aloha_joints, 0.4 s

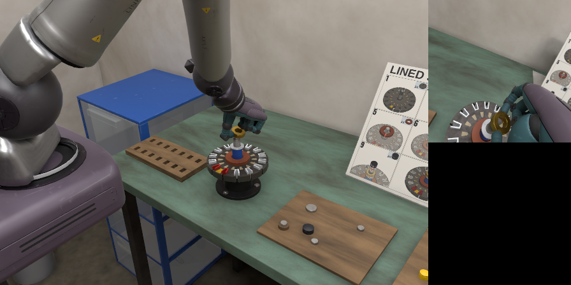R joints 47 48 42 122 27 -20 -39, 512 -16 149, 4 25 -97, 98 -18 0, 17, tips 17 25 106, 17 68 107, 6 45 63, -10 42 56, -22 42 51. Torso joints 826. Base. Camera -128 -538 592, 64 60 -48, 66 -75 -6
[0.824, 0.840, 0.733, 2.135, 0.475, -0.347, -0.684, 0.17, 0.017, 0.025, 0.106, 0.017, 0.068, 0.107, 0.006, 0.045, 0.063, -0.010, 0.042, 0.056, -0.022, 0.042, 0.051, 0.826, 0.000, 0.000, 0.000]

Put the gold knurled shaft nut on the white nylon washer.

[0.787, 0.860, 0.715, 2.133, 0.477, -0.390, -0.687, 0.01, 0.017, 0.029, 0.105, 0.018, 0.061, 0.105, 0.006, 0.045, 0.063, -0.011, 0.042, 0.057, -0.021, 0.041, 0.051, 0.826, 0.000, 0.000, 0.000]
